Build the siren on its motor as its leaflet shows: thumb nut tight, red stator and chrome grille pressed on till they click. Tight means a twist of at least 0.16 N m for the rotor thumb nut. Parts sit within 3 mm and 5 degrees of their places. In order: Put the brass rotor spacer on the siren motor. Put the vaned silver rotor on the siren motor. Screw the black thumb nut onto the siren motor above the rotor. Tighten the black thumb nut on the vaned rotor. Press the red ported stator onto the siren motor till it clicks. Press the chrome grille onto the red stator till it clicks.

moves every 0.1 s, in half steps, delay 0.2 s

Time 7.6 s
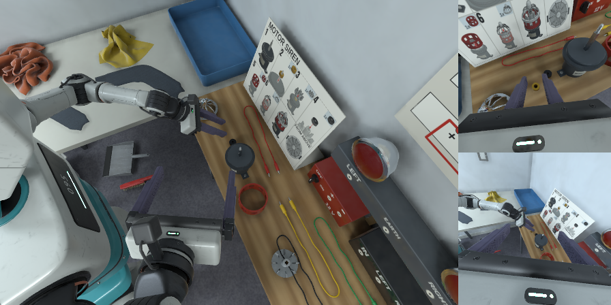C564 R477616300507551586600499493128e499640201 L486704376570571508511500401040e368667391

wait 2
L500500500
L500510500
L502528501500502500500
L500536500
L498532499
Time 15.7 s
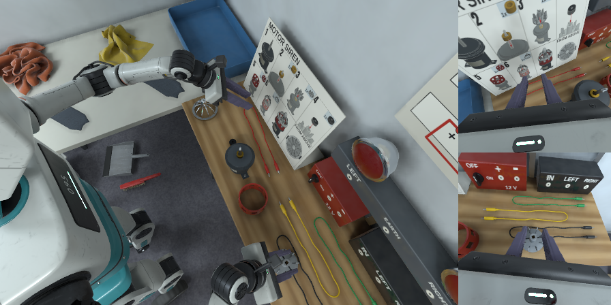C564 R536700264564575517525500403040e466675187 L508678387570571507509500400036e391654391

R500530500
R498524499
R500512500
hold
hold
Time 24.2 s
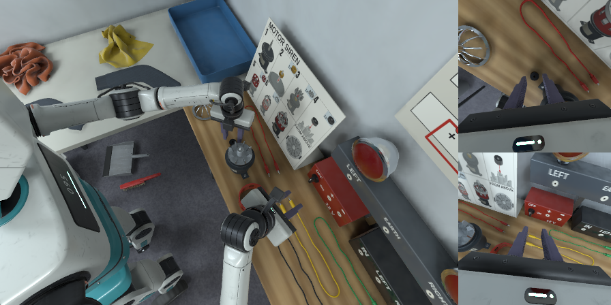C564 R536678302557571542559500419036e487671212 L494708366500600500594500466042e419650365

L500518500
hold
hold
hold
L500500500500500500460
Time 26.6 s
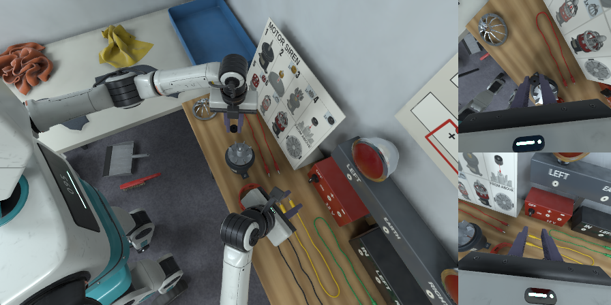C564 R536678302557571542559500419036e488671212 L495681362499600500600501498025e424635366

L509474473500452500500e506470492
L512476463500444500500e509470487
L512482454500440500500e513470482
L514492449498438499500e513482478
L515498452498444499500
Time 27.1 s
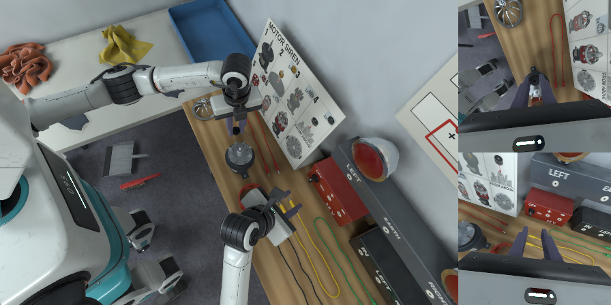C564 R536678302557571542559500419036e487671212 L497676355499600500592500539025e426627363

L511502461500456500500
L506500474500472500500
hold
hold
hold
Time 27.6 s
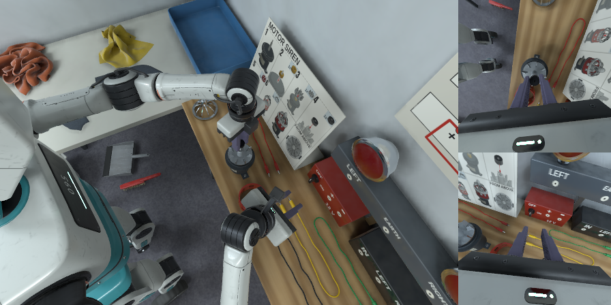C564 R536678302557571542559500419036e488671212 L500675344500600500569500572025e428626358

L500512500500500500500
L499524502
L501526503
L502520501500506500500
L500512500500544500500
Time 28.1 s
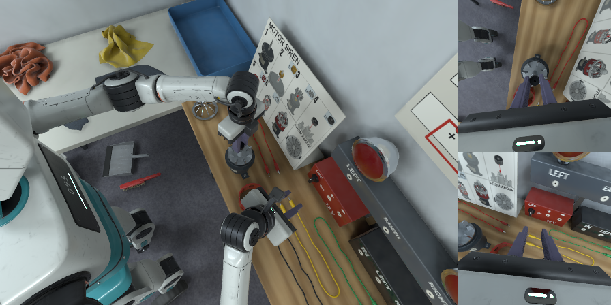C564 R536678303557571542559500419036e488671212 L500679345500600500569500572025e428629358

L500504500500584500500
L499504502500602500500
L499504502500604500500
L499504502500604500500
L499504502500606500500
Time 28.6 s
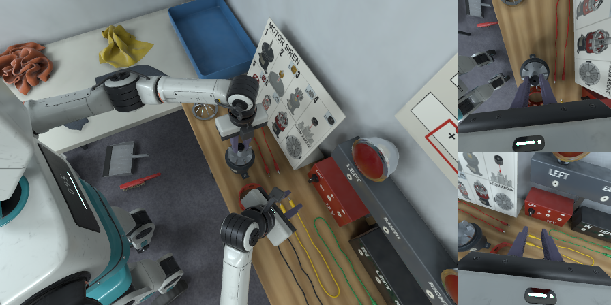C564 R536678302557571542559500419036e488671212 L500680345500600500598501518025e428627359

L499504502500606500500
L499502502500604500500
L499502502500606500500
L499502502498606499500
L499502502498604499500
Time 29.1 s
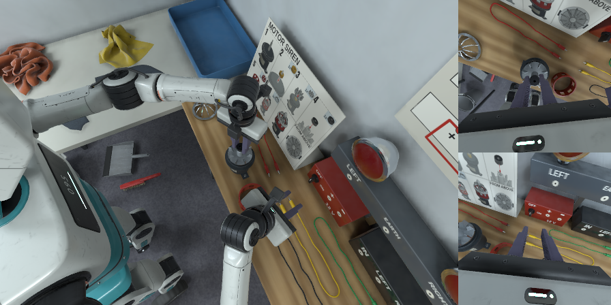C564 R536678302557571542559500419036e488671212 L500680345499600500569500428025e428626359

L499502502500604500500
L499502502500604500500
L499502502500604500500
L498502504500604500500
L498502504500604500500e500504500
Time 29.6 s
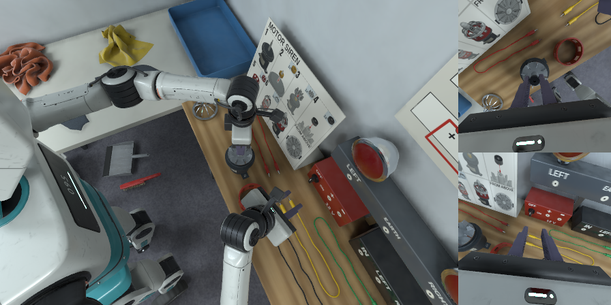C564 R536678302557571542559500419036e488671212 L500680344500600500476500403025e428624360

L498502504500604500500
L498502504500604500500
L498502504500606500500
L498502504500606500500
L498502504500604500500
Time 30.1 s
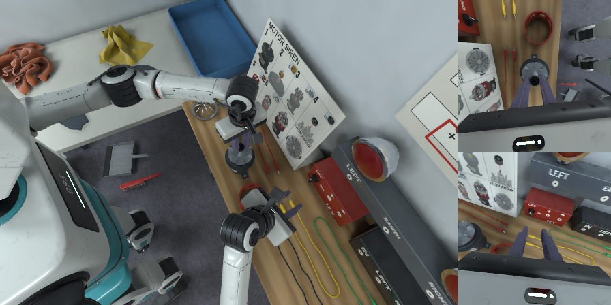C564 R536678302557571542559500419036e487670212 L500680344500600499406500467025e427624360

L498502504502604501500
L500502504502604501500
L500502504500604500500
L500502504500604500500
L501502503500604500500
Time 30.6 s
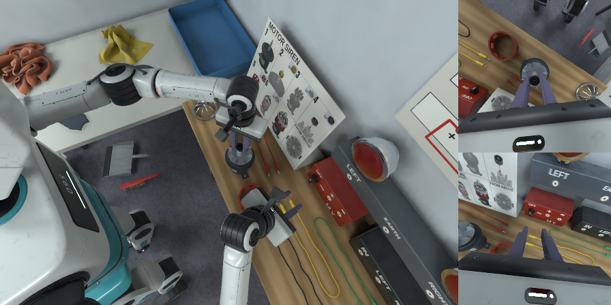C564 R536678302557571542559500419036e487670212 L500680344499600499421500561024e427623360

L501502503500604500500
L501502503500596500500
L501502503500560500500e497506501
L501502503500522500500
hold
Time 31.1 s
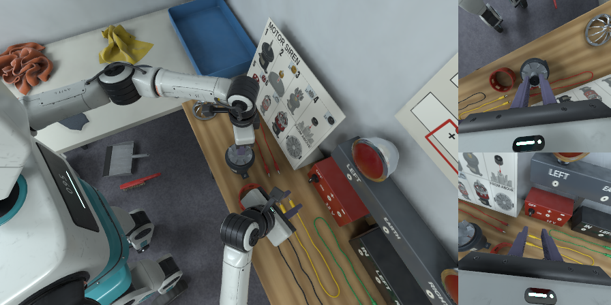C564 R536678302557571542559500419036e487671212 L500681344499600500501500600024e428622360

hold
L501502503500498500514
L501502503500498500510
hold
hold
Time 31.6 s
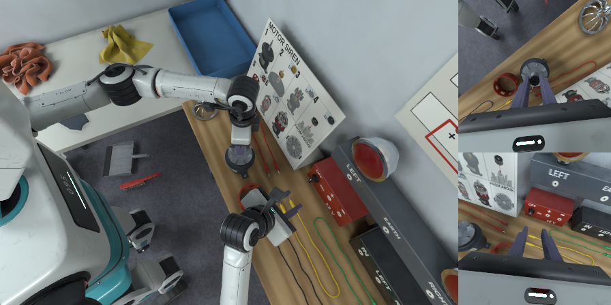C564 R536677302557571542559500419036e487671212 L500681344499600500506500600025e428622360

L501498498500492500500
L501498498500454500500
L500500500501416498500
L500500500500398500500
L500500500500394500500
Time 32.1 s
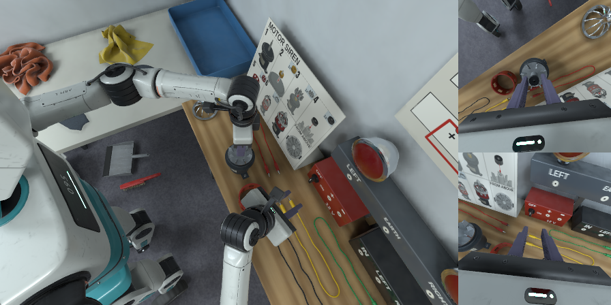C564 R536678302557571542559500419036e487671212 L500681345499600500482500598035e427623360

L499500497500394500500
L498500499500394500500
L500500500500394500500
L500500500500394500500
Re500500500 L500500500500394500500e502510496
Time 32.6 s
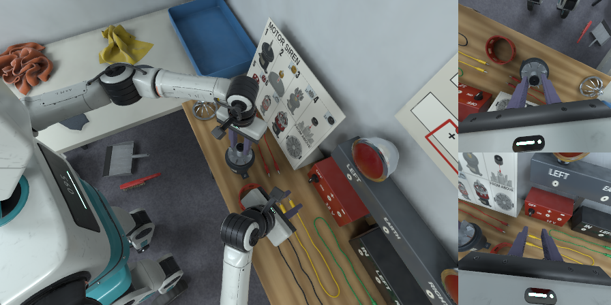C564 R536678303557571542559500419036e487671212 L500681345500600500407500537035e427623361

L500500500500394500500
L500502500500394500500
L500500500502394501500
L500500500500394500500
L500500500500394500500
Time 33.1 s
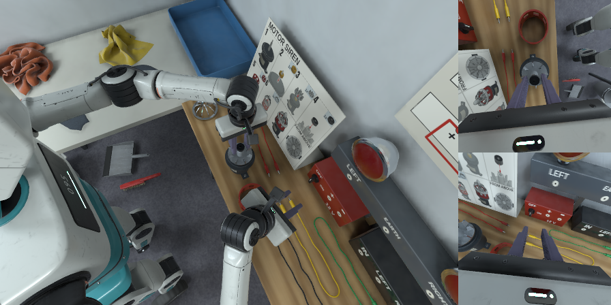C564 R536678303557571542559500419036e487671212 L500681345500600500419500441035e428625360

L499500502500394500500
L500500500502394501500
L500500500502394501500
L501500498500396500500
L500500500500394500500
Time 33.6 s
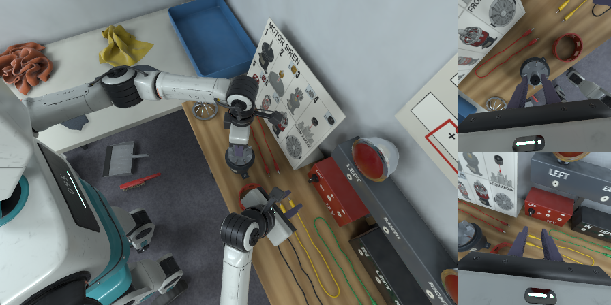C564 R536678303557571542559500419036e487671212 L500681345499600500507500400035e428625360

L499500502500394500500
L500500500500394500500e502514496
L500500500502394501500
L500502500502394501500
L500502500500394500500
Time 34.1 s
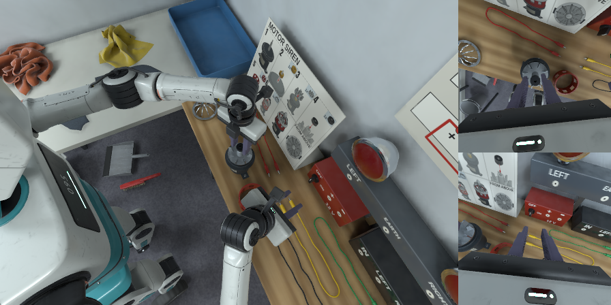C564 R536678303557571542559500419036e487671212 L500681345500600499588500453035e428627359

L500500500500394500500
L500500500502394501500
L501500498502394501500
L500500500500402500500
L500500500500440500500
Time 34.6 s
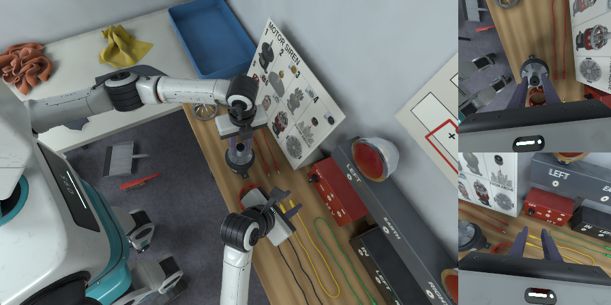C564 R536678303557571542559500419036e487671212 L500681345500600500587500549035e428629358

L500500500500480500500
hold
hold
L499500502500500500465
hold
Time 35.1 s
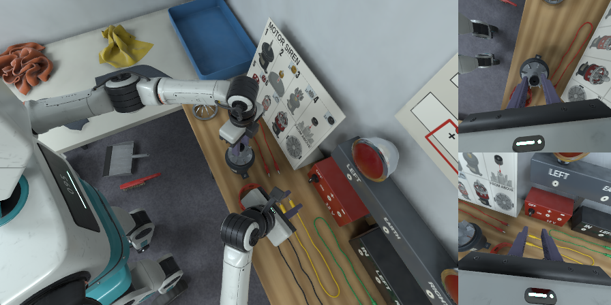C564 R536678302557571542559500419036e487671212 L500681345500600500563500577035e428629358

hold
L502500501500500500500
L502500501500508500500
L502500501500546500500
L502500501500586500500
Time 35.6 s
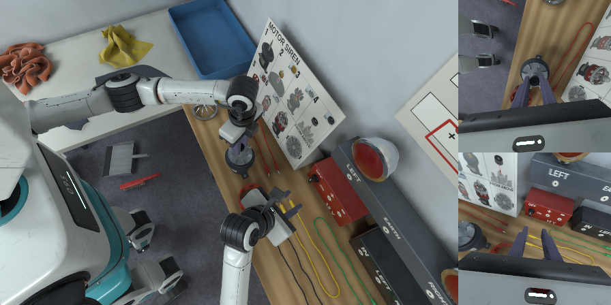C564 R536678302557571542559500419036e487671212 L500681345499600500565501576024e428629358

L502500501500602500500
L500500500498606499500
L500500500498606499500
L500500500500606500500
L500500500500606500500
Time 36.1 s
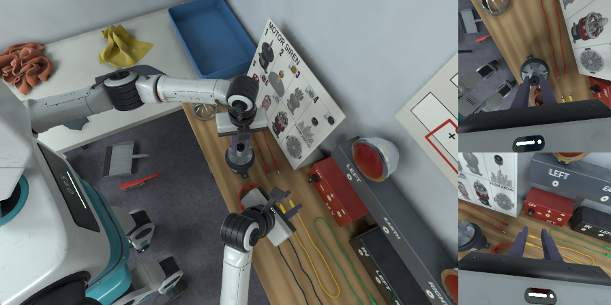C564 R536678303557571542559500419036e487671212 L500681345499600500600501495024e428627359

L498500499498608499500
L498500499498608499500
L497500501500606500500e502500501
L497500501500606500500
L497500501499606502500
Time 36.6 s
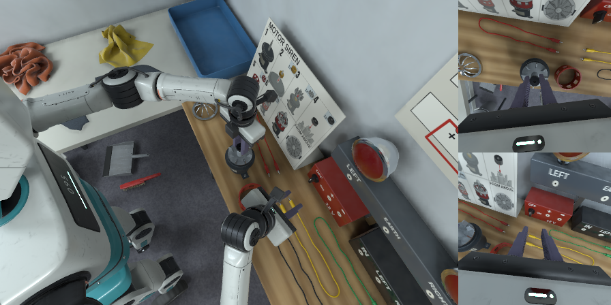C564 R537678302557571542559500419036e487671212 L500681345500600500548500412024e428626359

L497500501499606502500
L496500503500606500500
L496500503500608500500
L496500503499608502500
L496500503499606502500
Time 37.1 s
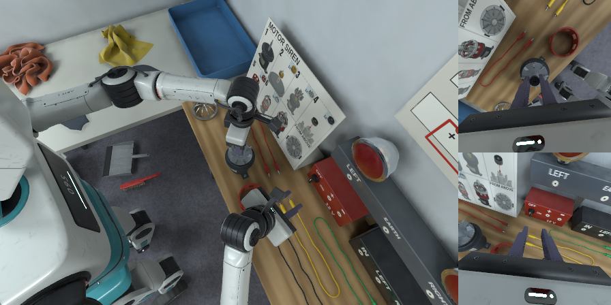C564 R537678302557571542559500419036e487671212 L500681344500600500450500413024e428625360

L498500504500606500500
L498500504500606500500
L498500504500606500500
L498500504500606500500
L500500504500606500500
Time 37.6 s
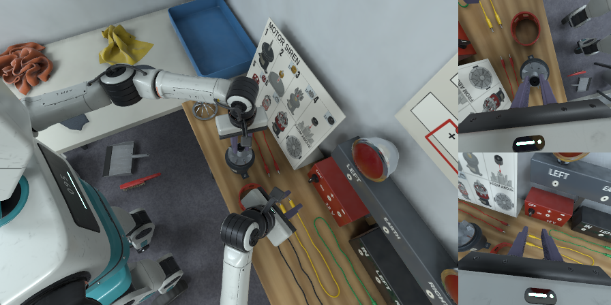C564 R536678302557571542559500419036e487671212 L500681344500600499400500496024e427623360

Re500500500 L500500504500606500500e501504498
L500500504500606500500
L500500504500606500500
L500500504501606498500
L501500503501608498500
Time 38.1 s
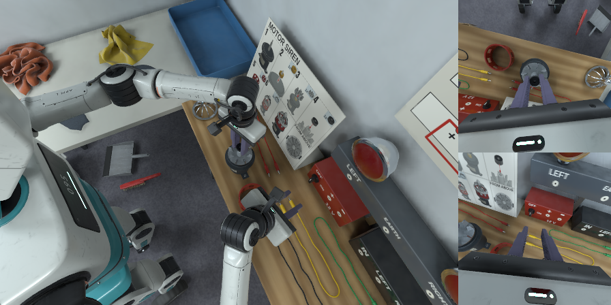C564 R536678302557571542559500419036e487671212 L500681344499600499444500583024e428623360

L503500504500600500500
L501500503500562500500
hold
hold
hold
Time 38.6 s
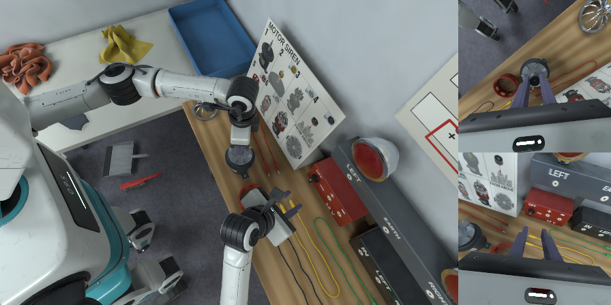C564 R536678302557571542559500419036e487671212 L500681344499600500509500600024e427622360

L502500501500500500515
L501500503500500500511
hold
L502500501
L501500498500476500500
L501500498500432500500
